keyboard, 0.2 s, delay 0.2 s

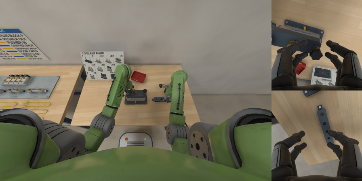R 252 669 329, -1 100 0, 31 0 95, 59, tips 19 -38 147, 18 37 147, -18 38 146, -18 -38 147. L -71 649 356, 0 100 0, -97 0 -25, 48, tips 18 32 147, 18 -32 147, -18 -32 147, -18 32 147. Base. Head 0 60. Camera 834, 0 87 50, 100 0 0

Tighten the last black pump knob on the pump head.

L> d4 r1 w5 q21
